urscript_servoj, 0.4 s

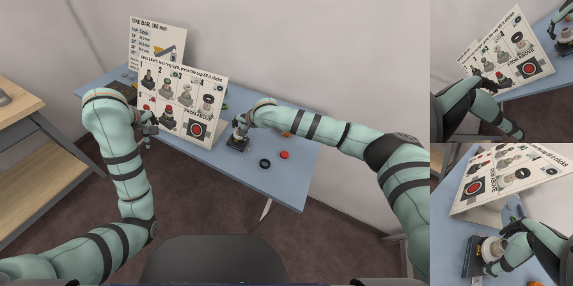R joints 60 43 -66 90 63 -62 59, 548 -102 942, 0 0 -100, 91 42 0, 65, tips 12 1 104, 18 78 105, 3 78 105. L joints 28 -8 6 129 56 -156 62, 432 193 1064, 0 0 -100, -100 0 0, 81, tips 13 10 103, 18 -89 104, 3 -90 105. Torso joints 340. Base. Head 0 50. Camera 91 -1 1463, 61 0 -79, 0 -100 0
servoj([1.0500, 0.7427, -1.1563, 1.5719, 1.1035, -1.0907, 1.0277]) # right
rq_move(50) # right
set_thumb([0.012, 0.001, 0.104]) # right
set_index([0.018, 0.078, 0.105]) # right
set_middle([0.003, 0.078, 0.105]) # right
servoj([0.4966, -0.1346, 0.1062, 2.2580, 0.9809, -2.7260, 1.0853]) # left
rq_move(0) # left
set_thumb([0.013, 0.010, 0.103]) # left
set_index([0.018, -0.089, 0.104]) # left
set_middle([0.003, -0.090, 0.105]) # left
set_torso([0.340])
set_base([0.000, 0.000, 0.0000])
set_head([-0.0016, 0.8733])

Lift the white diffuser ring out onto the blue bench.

servoj([1.0372, 0.7361, -1.1591, 1.5626, 1.0857, -1.0772, 1.0239]) # right
rq_move(54) # right
set_middle([0.004, 0.078, 0.105]) # right
